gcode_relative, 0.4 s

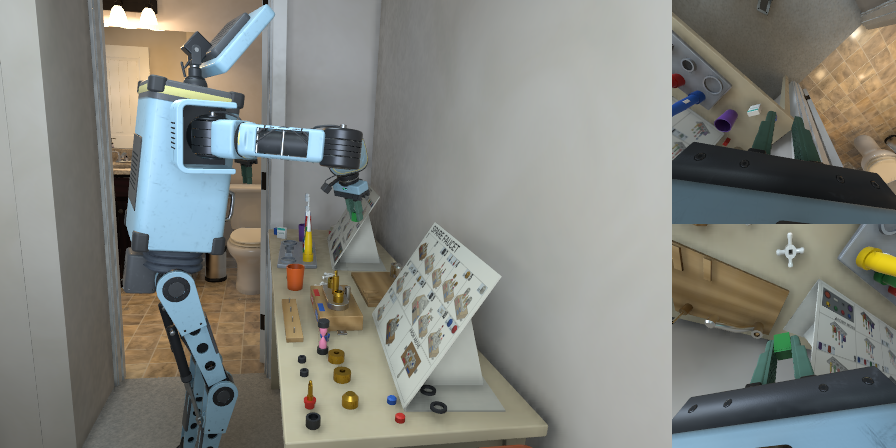R 475 -185 1014, 32 10 -94, -31 95 0, 20. L 300 429 1047, 9 2 -100, -23 97 0, 24. Base. Camera -262 -1452 1317, 45 86 -22, 89 -46 4

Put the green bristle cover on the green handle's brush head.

T1 G91 G1 X-14.7 Y69.6 Z29.0 A-0.1 B-0.2 C15.1 S0.5
